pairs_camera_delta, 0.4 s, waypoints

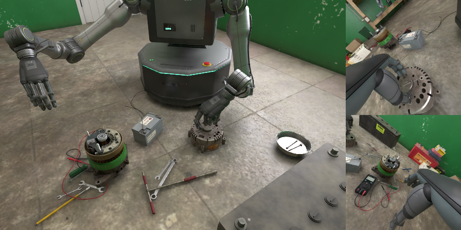R -508 -75 878, 4 78 62, 51 52 -69, 114, tips 18 -13 147, 25 124 148, 5 125 149, -15 125 145, -33 123 122. L 164 41 999, 3 78 62, 96 -20 20, 60, tips 18 -17 148, 28 -94 150, 8 -95 149, -12 -48 79, -25 -46 71. Camera 761, -3 -79 -62

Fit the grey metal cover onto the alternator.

R: position x=+0 y=+0 z=+0 | L: position x=+0 y=+11 z=+7 rotation rx=-0.3 ry=-4.2 rz=-3.8 grip=-6 thumb thumb_x=+0 thumb_y=-3 thumb_z=+0 index index_x=+0 index_y=+2 index_z=+0 middle middle_x=+0 middle_y=+3 middle_z=+0 ring ring_x=+0 ring_y=+0 ring_z=+0 little little_x=+0 little_y=+0 little_z=+0
